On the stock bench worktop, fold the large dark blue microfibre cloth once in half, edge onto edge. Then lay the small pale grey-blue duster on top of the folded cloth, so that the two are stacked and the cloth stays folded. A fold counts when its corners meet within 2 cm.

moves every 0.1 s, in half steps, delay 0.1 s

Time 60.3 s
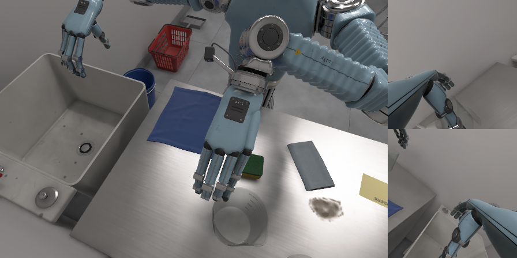C558 R425613386500600500461500408108t516523626i525655627m507655627r489656622l472656603e450612479 L510608298500600500540500592108t516477626i525345627m506345627r489344622l472344603e597586323

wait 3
Re502496504 Le502496502
Re504494506 L500502500e504494502
Re506492506 Le504492504
R502502500e508492506 Le504492504
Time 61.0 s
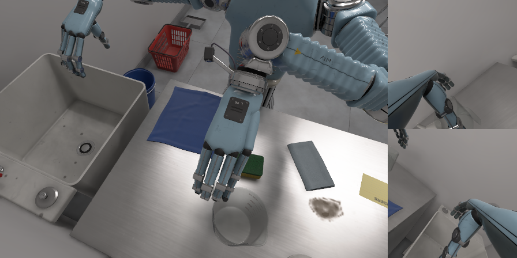C558 R425613386500600500461500408108t516523626i525655627m507655627r489656622l472656603e451611480 L510608298500600500540500592108t516477626i525345627m506345627r489344622l472344603e597585323

Re508490508 Le506488504
Re508488510 Le506488504
Re510486510 Le506486504
Re510484510 Le506484506
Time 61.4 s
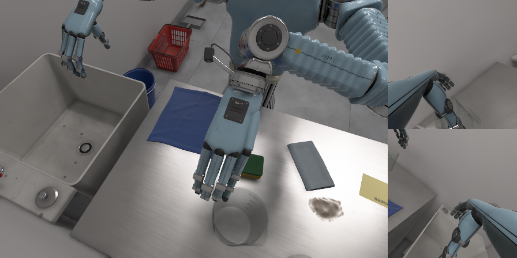C558 R425613386500600500461500408108t516523626i525655627m507655627r489656622l472656603e452609482 L510608298500600500540500592108t516477626i525345627m506345627r489344622l472344603e598583324

Re512482510 Le506482506
Re512482510 Le506482506
Re512482510 Le506482506
Re512482508 Le506482506
